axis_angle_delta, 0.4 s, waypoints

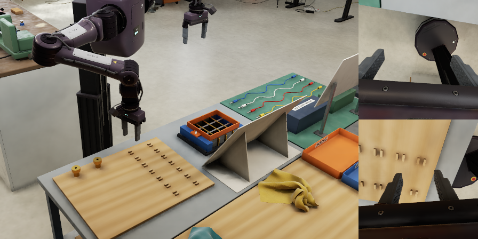R 250 -407 108, 0 1 -100, -94 33 0, 52. L 386 48 379, 0 1 -100, -51 -86 -1, 110. Base. Camera 721 -1591 962, -20 83 -52, 97 26 5

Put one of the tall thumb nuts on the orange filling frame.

right position: -6.0 -7.4 -0.1; rotation: -0.42 0.13 0.90 0.4
left position: 0.1 0.1 -0.1; rotation: 0.06 -0.03 1.00 0.3
base: 0.0 0.0 0.0
